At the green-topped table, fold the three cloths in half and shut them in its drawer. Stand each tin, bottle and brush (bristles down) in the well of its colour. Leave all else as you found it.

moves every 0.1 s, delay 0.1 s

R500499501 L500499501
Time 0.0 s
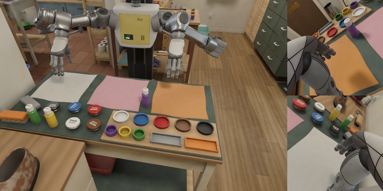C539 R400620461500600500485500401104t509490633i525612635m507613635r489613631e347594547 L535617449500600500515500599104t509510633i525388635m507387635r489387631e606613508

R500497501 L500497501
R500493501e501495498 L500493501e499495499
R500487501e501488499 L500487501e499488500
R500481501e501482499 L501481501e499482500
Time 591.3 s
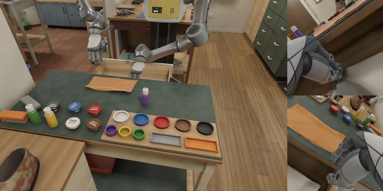C539 R437628490507600499483500401026t515530634i525572635m506572636r489572631e400520569 L485663479488591461516541590000t517457636i525449635m507445637r489449631e577596510

L501498501t501492497m500503498r500498500
L501497502502500500500t500499498i500495500m500498498r500494500
L501495502503500499500t501497499i501498500m499501498r500498500
L501493502503500499500t500500499i501493501m499498499r500495500
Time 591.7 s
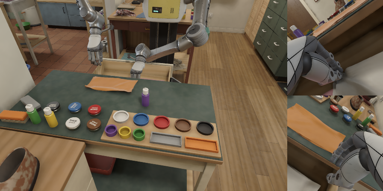C539 R437628490507600499483500401026t515530634i525572635m506572636r489572631e400520569 L485663479489592463516539591000t517457635i524445635m507444636r489445631e578596510

L501490503504500499500i500498500r500498500
L502487505507500499500t499504499i500496500m500495499r500494500
L502482507509500499500t499507500i500494500m500492500r500492500e504486493
L503476509510500499500t498510500i500490500m500490500r500491500e504481491
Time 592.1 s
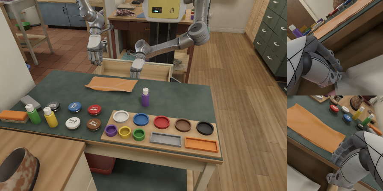C539 R437628490507600499483500401026t515530634i525572635m506572636r489572631e400520569 L485658481490595470517531594002t517458634i525441636m506440635r489440631e579593508

L503469509511500498500t499509500i500491500m500492500r500492500
L504465506511500498500r500495500
L504462502510500498500
L503460499509500498500e505471491
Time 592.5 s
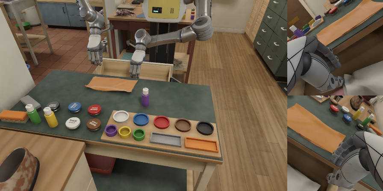C539 R437628490507600499483500401026t515530634i525572635m506572636r489572631e400520569 L487646484492599485517516597021t516468634i525431636m506431635r489431631e582585504

L503460495507500498500e503471492
L502462488505500499500e502475494
L502468483503500499500e503478495
L501480488
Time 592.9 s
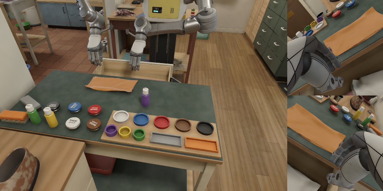C539 R437628490507600499483500401026t515530634i525572635m506572636r489572631e400520569 L487630481494600495517506598022t515468634i525431636m506431635r489430631e584573501

L501492496
hold
hold
R500497494i500499500e501503495 L500498495501500500500
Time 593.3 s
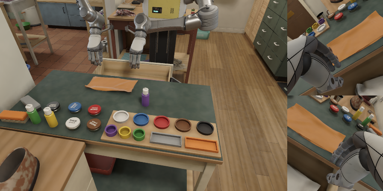C539 R437628490507600499483500401026t515530634i525572635m506572636r489572631e400520569 L487627479494600495517506598022t515468634i525431636m506431635r489430631e584570500

R499495487t500501500m500499500r500499500e501506493 L499496488502500500500
R498495480501500500500e506504487 L497495480503500500500
R498494474502500501500i500499500e511503480 L496495474504500500500
R498493468502500501500t500501500e514502476 L496495469504500500500
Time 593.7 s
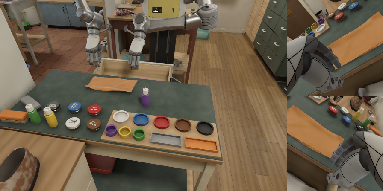C539 R436627483506600500483501401025t515530634i525571635m506571636r489571631e401521567 L486626473495600499518502598022t515468634i525431636m506431635r489430631e584568500

R497494465 L495496467503500500500
R496496464500500500500 L495498467502500500500
R496498464500500500500 L494498467501500500500
R496501462 L494500464
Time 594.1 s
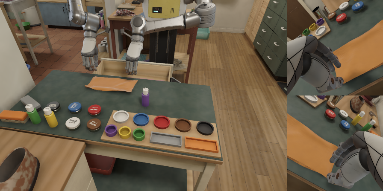C539 R435625468506600503483504402023t515531634i525570635m506571636r489571631e406523558 L484625458496600504517496598022t515468634i525431636m506431635r489430631e580566500

R496503460 L494503461e477500505
R496506459 L494506461
R496508461 L494508464
R497511470 L496510472
